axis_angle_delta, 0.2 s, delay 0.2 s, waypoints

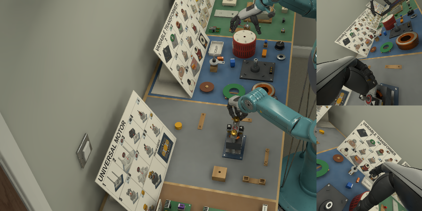R 418 -211 1048, 0 0 -100, 100 0 0, 96, tips 15 -12 123, 21 106 124, 4 106 125. L 386 248 982, 0 -1 -100, -74 68 0, 3, tips 21 -38 122, 23 -51 122, 6 -61 125. Base. Camera 262 1403 2280, 25 -65 -72, -96 -26 -10

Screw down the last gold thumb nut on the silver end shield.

right position: 0.0 0.1 0.0; rotation: -0.88 0.47 0.03 0.1
left position: 0.1 0.1 -0.1; rotation: 0.48 -0.31 0.82 0.9; gripper: 0.0; thumb: -1.1 -2.2 -1.0; index: -0.1 0.5 -0.2; middle: -0.1 1.6 -0.8
base: 0.0 0.0 0.0
